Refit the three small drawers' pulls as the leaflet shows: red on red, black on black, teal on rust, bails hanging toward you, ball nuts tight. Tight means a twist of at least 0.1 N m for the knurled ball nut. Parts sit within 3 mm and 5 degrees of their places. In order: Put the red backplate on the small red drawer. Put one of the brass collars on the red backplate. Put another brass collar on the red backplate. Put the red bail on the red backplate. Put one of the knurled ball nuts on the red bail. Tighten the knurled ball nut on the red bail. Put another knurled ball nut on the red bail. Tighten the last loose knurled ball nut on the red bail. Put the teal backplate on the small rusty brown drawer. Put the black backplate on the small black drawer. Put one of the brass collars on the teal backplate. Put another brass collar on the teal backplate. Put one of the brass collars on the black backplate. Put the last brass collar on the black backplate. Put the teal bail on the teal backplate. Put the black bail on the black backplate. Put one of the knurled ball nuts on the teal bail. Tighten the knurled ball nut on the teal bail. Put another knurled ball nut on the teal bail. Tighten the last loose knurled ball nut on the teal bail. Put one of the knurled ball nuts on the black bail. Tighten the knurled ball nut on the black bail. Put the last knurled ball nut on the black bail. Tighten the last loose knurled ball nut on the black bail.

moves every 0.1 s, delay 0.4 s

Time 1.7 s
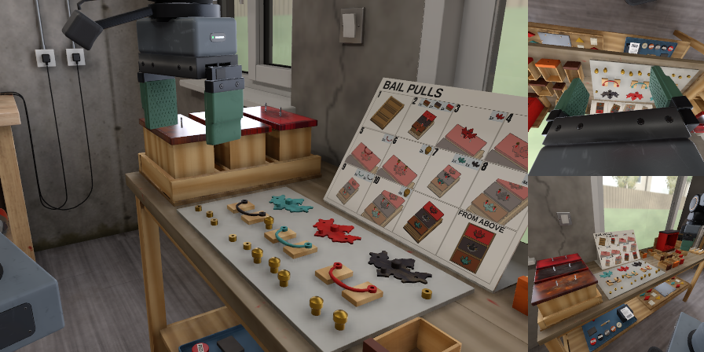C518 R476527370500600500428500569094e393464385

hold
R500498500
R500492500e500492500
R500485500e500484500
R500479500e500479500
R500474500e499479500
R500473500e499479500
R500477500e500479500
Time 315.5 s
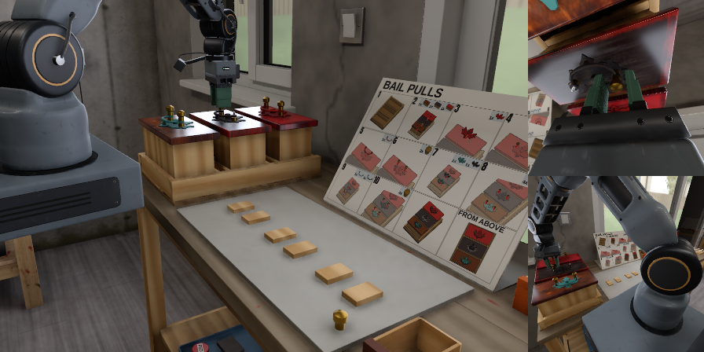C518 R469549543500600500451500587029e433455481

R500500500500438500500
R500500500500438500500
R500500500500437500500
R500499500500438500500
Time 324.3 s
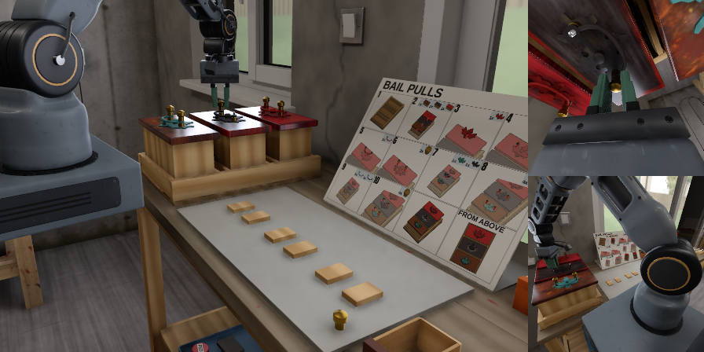C518 R469550543500600500400500505017e433455481

R500500499500562500500
R500500499500562500500
R500500499500562500500
R500500499500562500500
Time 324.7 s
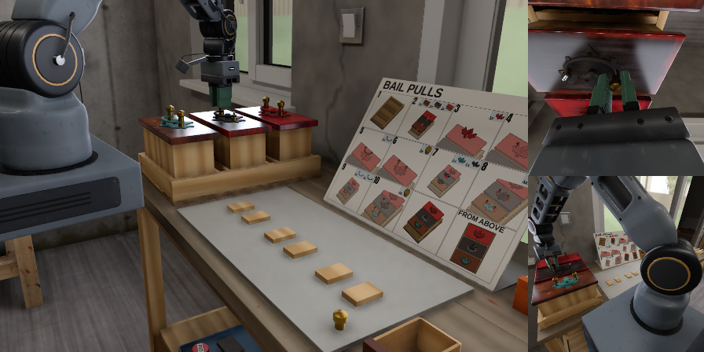C518 R469550543500600500442500581017e433455481

R500500499500563500500
R500500499500562500515
R500500499500561500512
R500500499500554500500
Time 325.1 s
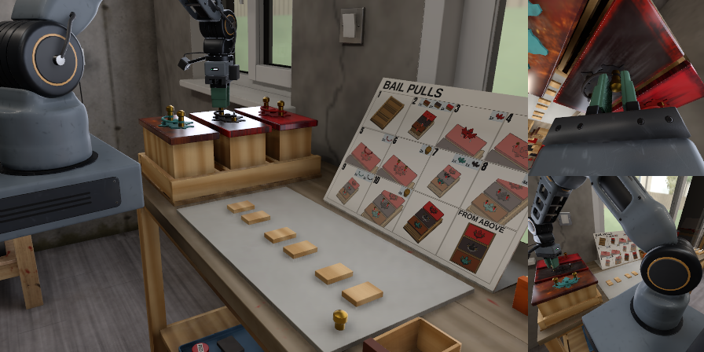C518 R469550543500600500528500596017e433455481

R500500499500513500500
R500500500500467500500
R500500500500442500500
R500500500500438500500
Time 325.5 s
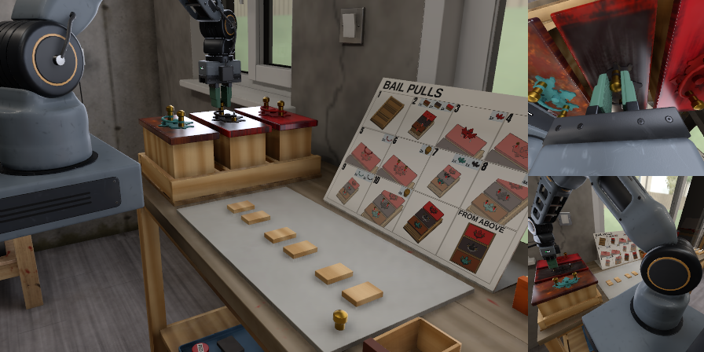C518 R469550543500600500592500540022e433455481

R500500500500437500500
R500500500500438500500
R500500500500438500500
R500500500500438500500
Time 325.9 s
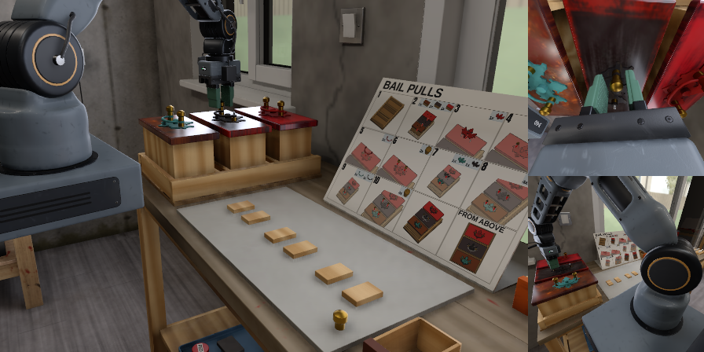C518 R469550543500600500566500575029e433455481

R501500500500438500500
R501500500500438500500
R500500500499438500500
R500500500499438500500
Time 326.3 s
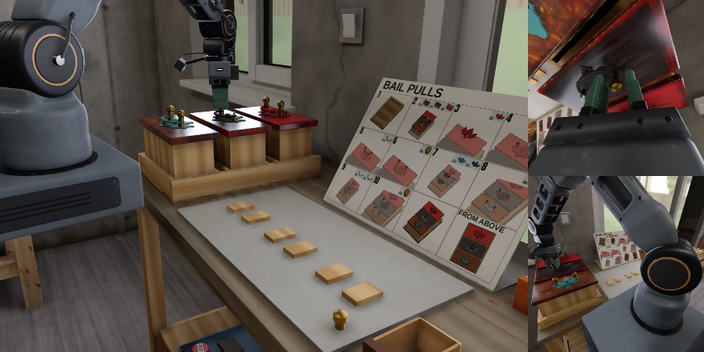C518 R469550543500600500482500598029e433455481

R500500500500437500500
R500500500500438500500
R500499500500438500500
R500500500500438500500
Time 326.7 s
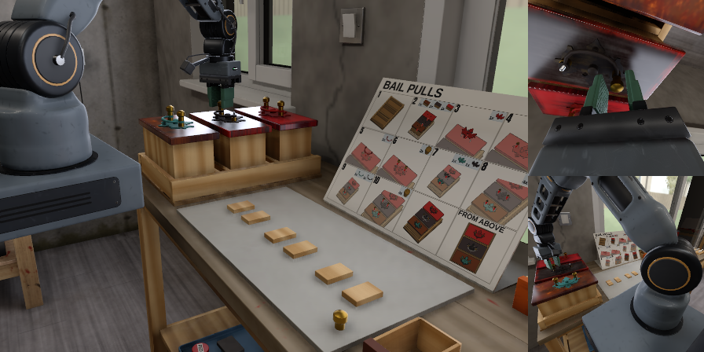C518 R469550543500600500418500557029e433455481

R500500500500438500500
R499500500500438500500
R499500500500438500500
R500500500500437500500
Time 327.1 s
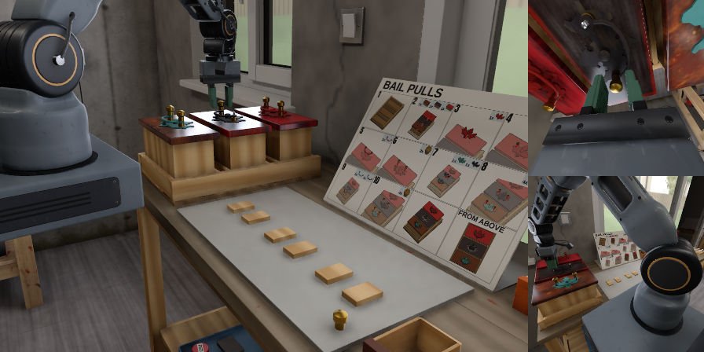C518 R469550543500600500408500461029e433455481

R501500500500438500500
R500500500500438500471
R500500500500438500500
R500499500500441500500
